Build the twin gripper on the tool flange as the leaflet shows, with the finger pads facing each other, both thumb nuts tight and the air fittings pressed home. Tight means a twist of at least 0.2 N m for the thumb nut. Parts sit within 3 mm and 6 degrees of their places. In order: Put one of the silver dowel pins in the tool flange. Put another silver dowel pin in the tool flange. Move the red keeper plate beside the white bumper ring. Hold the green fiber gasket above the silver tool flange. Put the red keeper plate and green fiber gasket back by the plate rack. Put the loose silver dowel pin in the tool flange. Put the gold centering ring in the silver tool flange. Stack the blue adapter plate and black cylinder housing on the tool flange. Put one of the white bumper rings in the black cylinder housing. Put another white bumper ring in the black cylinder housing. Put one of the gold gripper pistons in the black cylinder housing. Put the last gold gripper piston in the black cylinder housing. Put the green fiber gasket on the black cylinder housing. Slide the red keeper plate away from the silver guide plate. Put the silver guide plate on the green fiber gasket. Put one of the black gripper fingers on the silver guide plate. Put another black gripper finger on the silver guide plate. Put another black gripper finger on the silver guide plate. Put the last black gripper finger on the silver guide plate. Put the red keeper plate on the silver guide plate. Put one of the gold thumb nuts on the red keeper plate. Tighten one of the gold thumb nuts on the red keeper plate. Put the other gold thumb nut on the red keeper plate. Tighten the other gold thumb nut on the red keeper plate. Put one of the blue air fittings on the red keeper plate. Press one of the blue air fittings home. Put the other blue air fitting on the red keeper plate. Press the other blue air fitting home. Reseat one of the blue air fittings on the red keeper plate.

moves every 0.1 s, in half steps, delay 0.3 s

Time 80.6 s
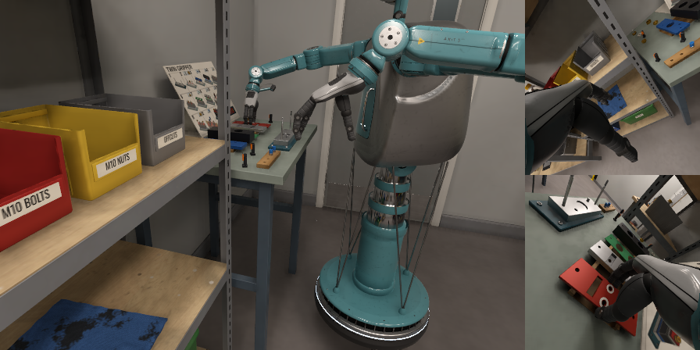C522 R492581617500600500473500404050t515511624i523577625m507577625e562512652 L539544432500600500600500493096t515512623i521394624m504394625e632501408

R502498504t502524494i499487497m500487496
R501492502500502500500
R501482502
R500474500
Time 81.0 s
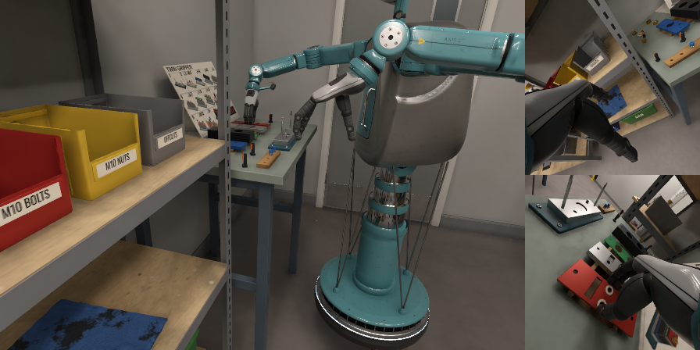C522 R492580616500600500473500404042t515517624i523574625m506574625e562512652 L539544431500600500600500493096t515512623i521394624m504394625e632501408

R500472500
R498478501
R498488501
hold
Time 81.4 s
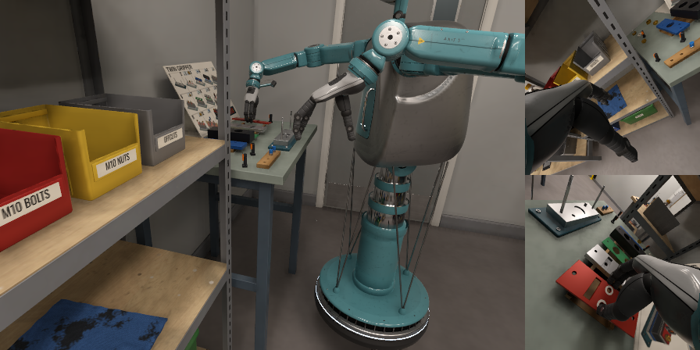C522 R492576617500600500472500404042t515516624i524573625m507573624e563510653 L539544432500600500600500493096t515512623i521394624m504394625e632501408

hold
R502504499t503526494m499489497
R502508499
R500510500
R500510500
